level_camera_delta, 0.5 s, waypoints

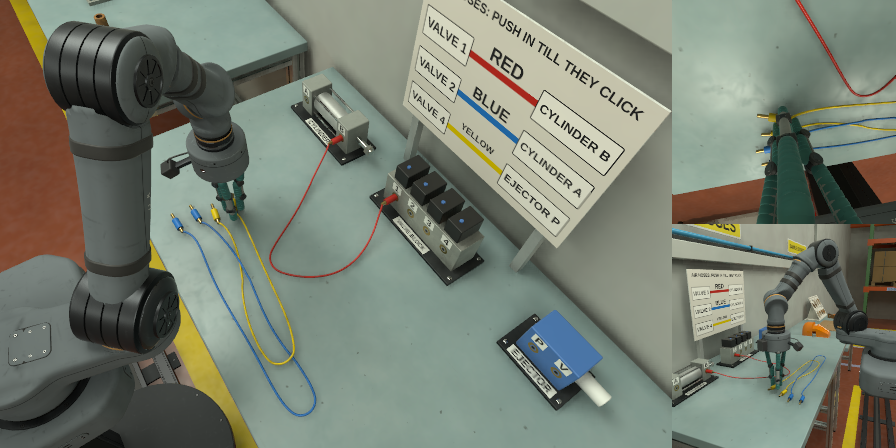R -186 760 555, 0 100 0, 92 0 -40, 17. Base. Camera 787, 3 83 56, 100 -3 0

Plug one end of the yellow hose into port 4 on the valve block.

R501476500500500500492 B500500500
